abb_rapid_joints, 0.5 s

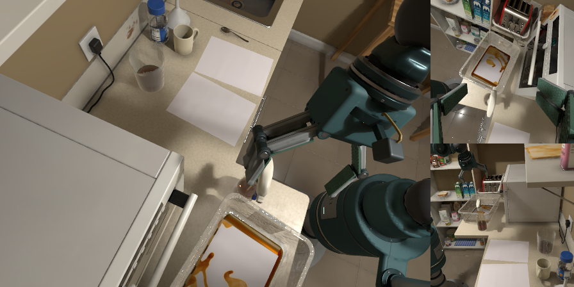R joints -6 -18 101 29 83 76, 499 196 424, 7 49 -87, 94 25 22, 164. Torso joints 180. Camera 637 363 858, 4 -38 -93, -91 -39 12
MoveAbsJ [-5.9,-18.3,101.0,29.3,83.3,76.1], vmax, fine, tool0;
g_MoveTo 163.9;
Set_torso [180.0];

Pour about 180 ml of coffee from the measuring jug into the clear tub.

MoveAbsJ [1.3,-15.2,108.0,28.8,72.2,50.4], vmax, fine, tool0;
g_MoveTo 160.9;
